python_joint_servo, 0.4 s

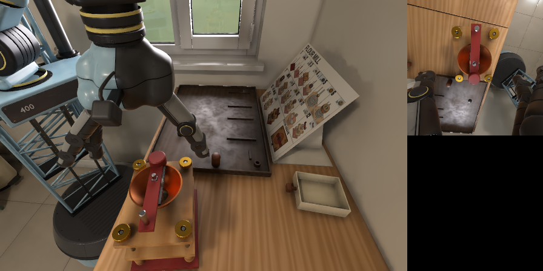R joints -39 33 -54 101 29 63 117, 691 -10 1129, -4 -1 -100, -79 -61 4, 152, tips 0 -93 176, 30 120 161, 0 90 178, -30 125 157. Torso joints 554. Camera 912 -141 1364, -46 60 -66, 81 59 -3
arm.servo_j([-0.677, 0.584, -0.942, 1.770, 0.502, 1.095, 2.044])
arm.gripper.move(0.152)
arm.move_thumb(0.000, -0.093, 0.176)
arm.move_index(0.030, 0.120, 0.161)
arm.move_middle(0.000, 0.090, 0.178)
arm.move_ring(-0.030, 0.125, 0.157)
torso.move(0.554)

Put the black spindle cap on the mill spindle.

arm.servo_j([-0.689, 0.573, -0.939, 1.785, 0.493, 1.085, 2.029])
arm.move_thumb(0.000, -0.089, 0.176)
arm.move_index(0.030, 0.125, 0.157)
arm.move_middle(0.000, 0.087, 0.178)
arm.move_ring(-0.030, 0.124, 0.157)
